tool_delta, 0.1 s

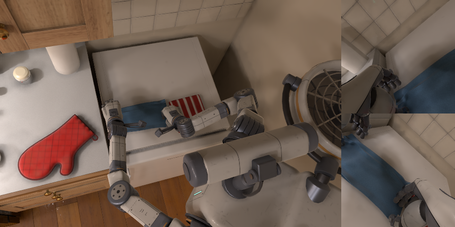R 150 1233 453, -1 100 1, -34 -1 94, 25, tips 15 27 124, 21 67 125, 4 67 126, -13 68 122, -28 69 109. L -75 1229 477, -5 98 21, 24 21 -95, 48, tips 15 -15 125, 21 -78 125, 4 -79 126, -13 -79 121, -28 -81 109. Camera 1252, 13 92 37, 99 -14 0

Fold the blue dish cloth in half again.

R501500503500500500500t500500500i500500499m501500499r500500500l500500500 L500501502500500500501t500500500m500500500r500500500l500500500
